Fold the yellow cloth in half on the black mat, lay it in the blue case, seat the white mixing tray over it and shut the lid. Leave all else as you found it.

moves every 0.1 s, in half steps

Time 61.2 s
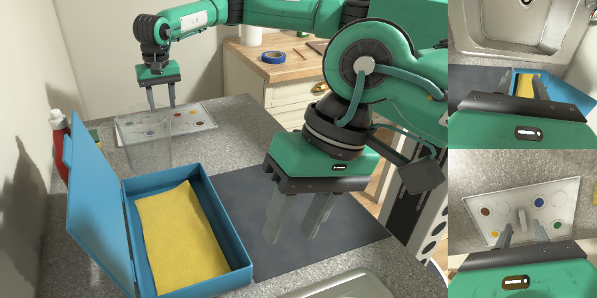C534 R456606459500600499406500465046e508554538 L520575319475596491410473467044e615548285

R498520505
hold
hold
hold
R502498499
R501498497
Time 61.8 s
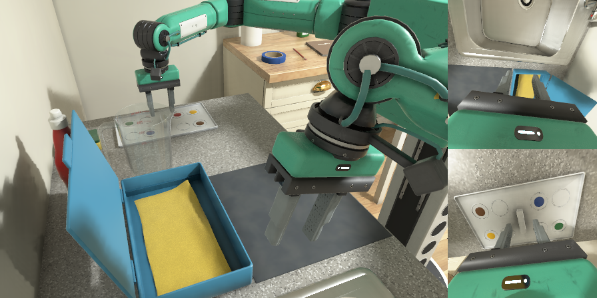C534 R456608459500600499406499465046e508555538 L521575318475596491410473467044e615548285

hold
hold
hold
R503508501
R503518503500500500495
R503524503
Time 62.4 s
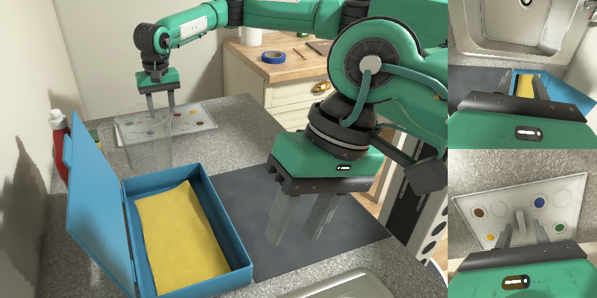C534 R456611459500600499406499465043e508556538 L521575318475596491410473467044e615548285

R503528503500500500493
R503526501
R503520501
R502510499
hold
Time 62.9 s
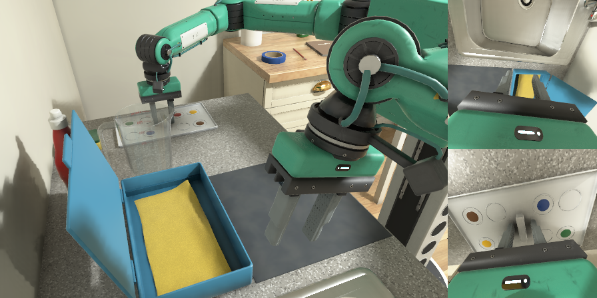C534 R456617460500600499406500465036e508558538 L521575318475596491410473467044e615548285

hold
R503498501500500500464
hold
hold
hold
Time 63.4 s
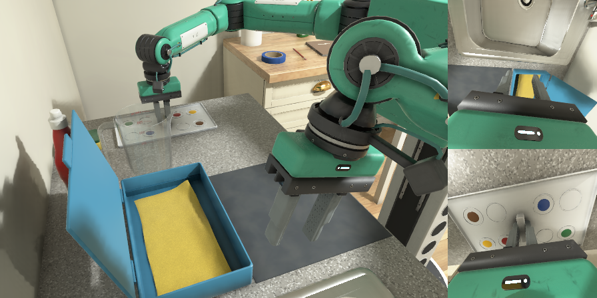C534 R456617460500600499406499465013e508558538 L521575318475596491410473467044e615548285

hold
hold
R500482500
R498460501500496500500
R494434501500492500500e496472491 Le496500502
R492414501500488500500
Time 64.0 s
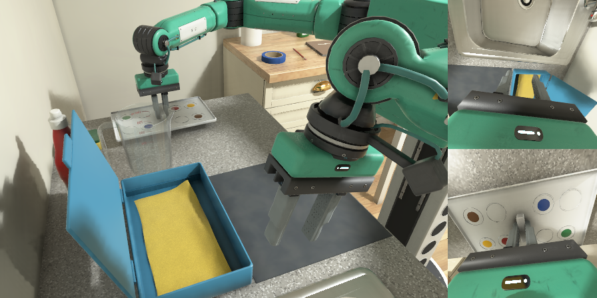C534 R455609460500600499407500462013e507555537 L520575318475596491410473467044e616548285

R488402503500482500500
R486398502500478500500
R485400500500476500500
R487400495500470500500
R495408478500460500500
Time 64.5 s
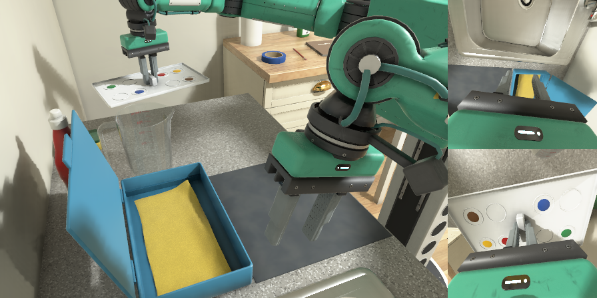C534 R451582460500600498418499442013e506545533 L520575318475596491410473467044e616548285

R505420456501454502500
R520440435501450502500
R531464424500448500500e482476442
R538480414500446500500
R541492408500448500500
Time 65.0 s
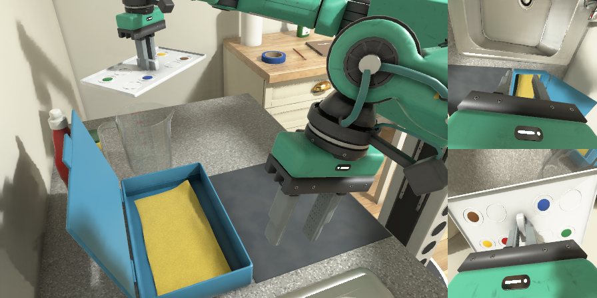C534 R456568442500600499456499410013e502538520 L521575318475596491410473467044e616547285

R541502408500450500500
R539504407500448500500
R533506410500448500500
R531510411500448500500
R528512417498450501500
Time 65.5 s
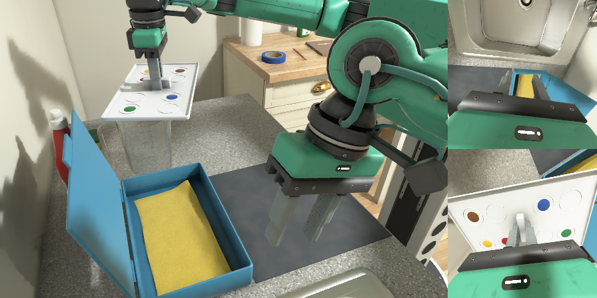C534 R466571416501600500505500400013e498538500 L521575318475596491410473467044e616547285

R523512425498454501500
R518510440500464500500
R511506460500476500500
R506502484498488501500
R502498499498496501500
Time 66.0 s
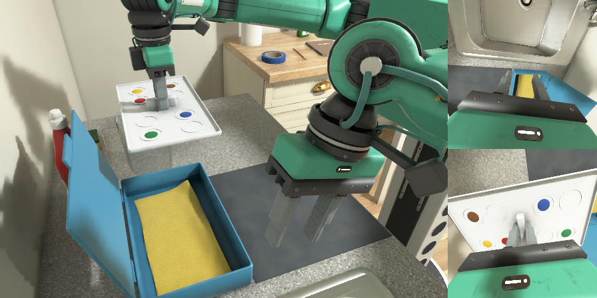C534 R470573401500600499534499406013e498539488 L521575318475596491410473467044e616547285

R502498504
hold
hold
hold
R502496506
hold
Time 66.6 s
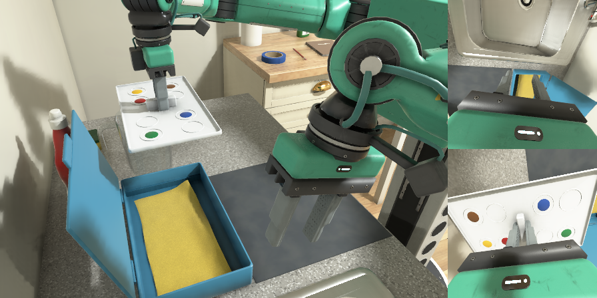C534 R470573402500600499534499406013e498539489 L521575318475596491410473467044e616547285

hold
hold
R505498487501500502500
R510500467
R517500443501500502500
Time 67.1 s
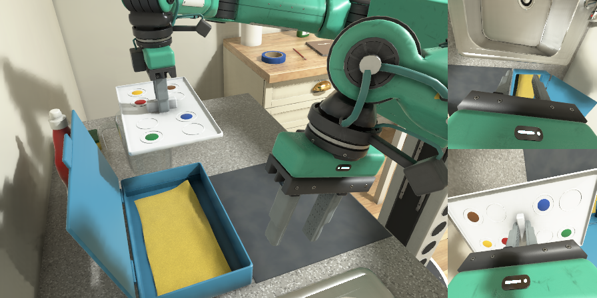C534 R470574398500600499534499406013e498539485 L521575318475596491410473467044e616547285

R521500426502500504500
R522498414e516488410
R523498410502500504500
R524498409502500506500
R525504411
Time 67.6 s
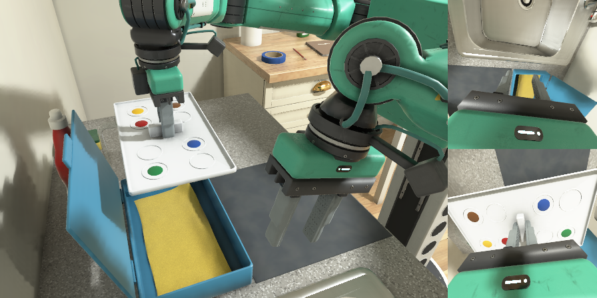C534 R476574374497600502534503406013e503536461 L521575318475596491410473467044e616547285

R519518418500500504500
R516538430501500506500
R511560454502498506500
R501574478501498506500
R498578494501500506500
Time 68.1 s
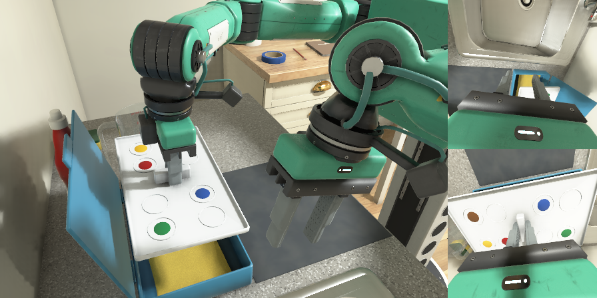C534 R479587357493600504535506406013e509542445 L521575318475596491410473467044e616547285

R498574501
R501558502501500502500
R503540501
R508518499
R512504497
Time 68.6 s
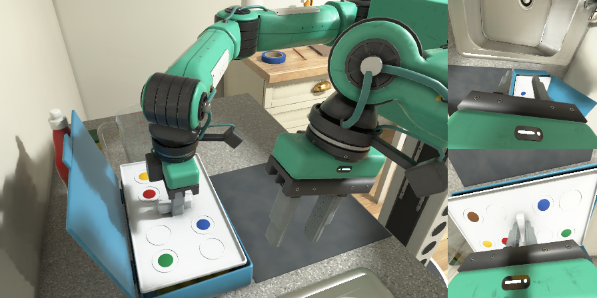C534 R479602356491600505534507406013e509549444 L521575318475596491410473467044e616547285

R511500495
R510500493
R509508496498498494500
R506516499493500490500
R502520504493500488500
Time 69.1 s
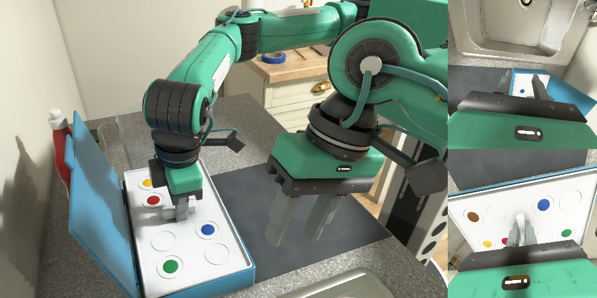C534 R481604355495600502534504406013e509551444 L521575318475596491410473467044e616547285

R502518504493500490500
R502510504
R502502504499498498500
hold
hold
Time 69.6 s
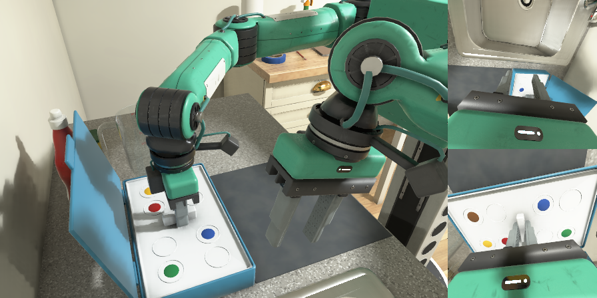C534 R481607355500600500534500406013e508554445 L521575318475596491410473467044e616547285

R502506504
R502516504
R502520504
R502518504
R502510504
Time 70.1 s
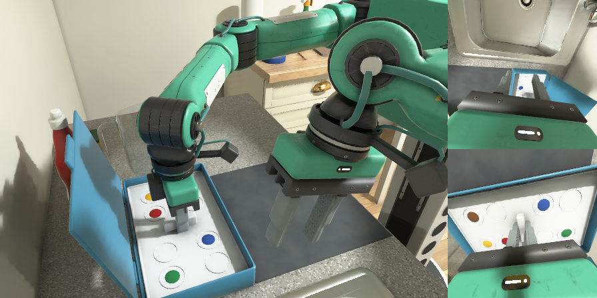C534 R481612355500600500535500406013e508556445 L521575318475596491410473467044e616547285

hold
hold
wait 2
R502496504501500502505
hold
R500496504500500500517
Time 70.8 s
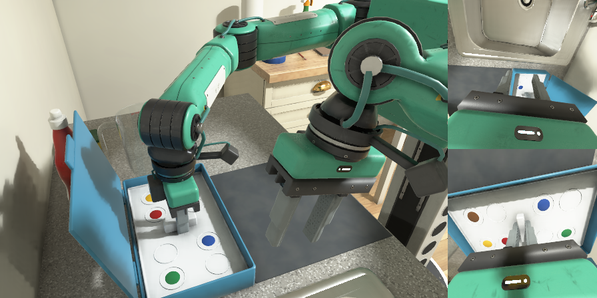C534 R481612355500600499534500406023e508556445 L521575318475596491410473467044e616547285

R500496504
R502478504500500500509
R502446504
R502432504500500500504
R503444501
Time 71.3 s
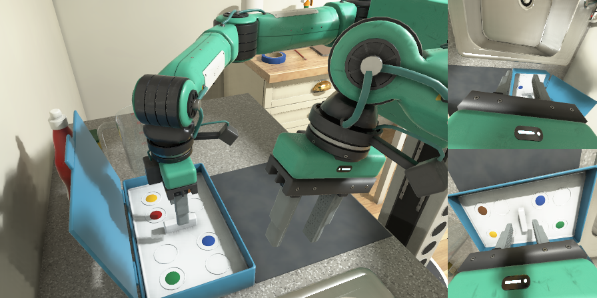C534 R481601355500600500535500406043e508551445 L521575318475596491410473467044e616547285

R503466501
R502484504
hold
hold
hold
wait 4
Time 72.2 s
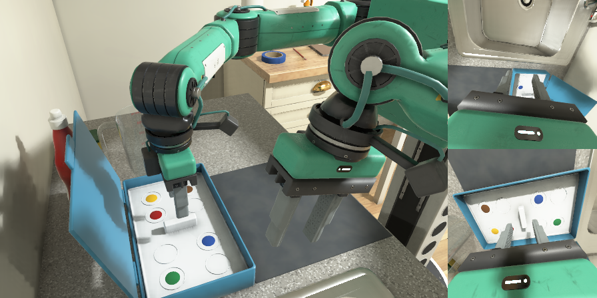C534 R481598355500600500535500406043e508549445 L521575318475596491410473467044e616547285

R503492518 L489490509499500503500
R507484536 L471478514
R509474557 L452466525497500503500
R512468573 L435456530498500505500
R513462581 L427450533499500507500
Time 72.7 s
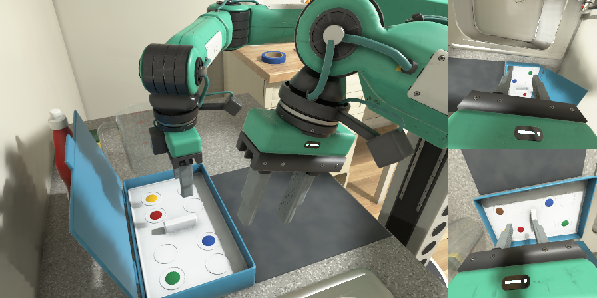C534 R482594366500600500535500406043e503547457 L510569322472595490410470467044e606544290

R514458585 L423448533497500508500e428466546
R517458586 L423448533496500506500
R516460589 L421450534497500508500
R514464585 L422456536497500508500
R515468581 L421464534496500506500
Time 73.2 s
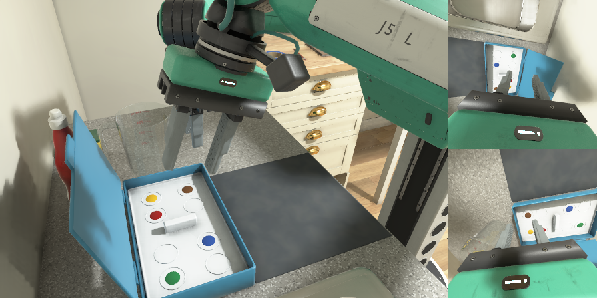C534 R486583390499600499535500406043e498543481 L488556331467594488412465468044e587536303

R515472576 L421474534498500505500
R513478573 L423484533499500507500
R512482569 L424492530497500508500
R512486564 L426498529e444490574
R513490562501500497500 L428500531498500505500
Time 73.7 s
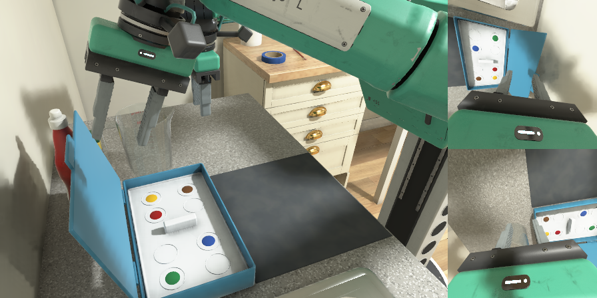C534 R489578410499600499535500406043e498541501 L466552340463592486414461468044e571532322

R512492558 L432500529498500505500
R511492545 L447502523
R509492531 L463500516497500503500
R506494515 L483498505
hold
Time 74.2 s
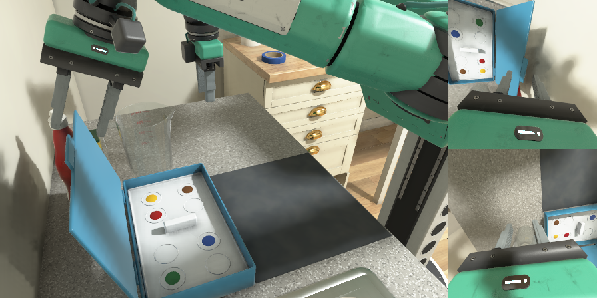C534 R491577421500600499535499406043e499542511 L452553346461591485415458469044e562530338

R504498498 L505498496501500502500
hold
hold
hold
R504498498
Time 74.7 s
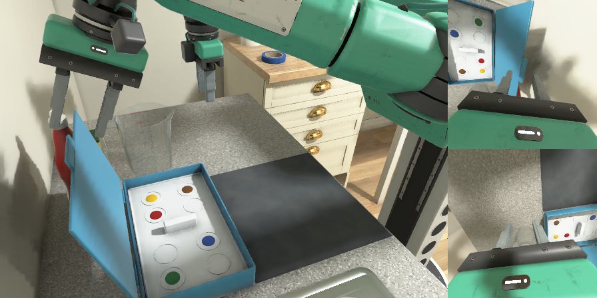C534 R491577421500600500535500406043e499542511 L452552345460591485415458469044e562531338

R503498497
L506498498
hold
hold
hold
